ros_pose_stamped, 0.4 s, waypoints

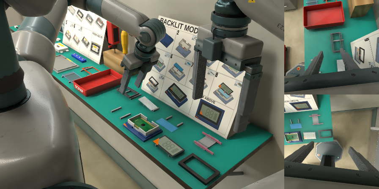R 441 14 229, 0 0 -100, 0 -100 0, 128. L 430 467 64, -12 42 -90, 96 27 -1, 62. Camera 90 -356 550, 37 78 -50, 90 -43 -1
right_pose: {position: {x: 0.4413, y: 0.0143, z: 0.2294}, orientation: {x: 1.000, y: 0.000, z: -0.001, w: 0.001}}
right_gripper: {position: 0.1280}
left_pose: {position: {x: 0.4297, y: 0.4673, z: 0.0636}, orientation: {x: -0.590, y: -0.776, z: -0.132, w: 0.179}}
left_gripper: {position: 0.0620}

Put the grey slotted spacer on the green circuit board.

right_pose: {position: {x: 0.4417, y: 0.0141, z: 0.2294}, orientation: {x: 1.000, y: 0.000, z: -0.001, w: 0.001}}
left_pose: {position: {x: 0.4413, y: 0.5239, z: 0.0536}, orientation: {x: -0.589, y: -0.776, z: -0.134, w: 0.181}}
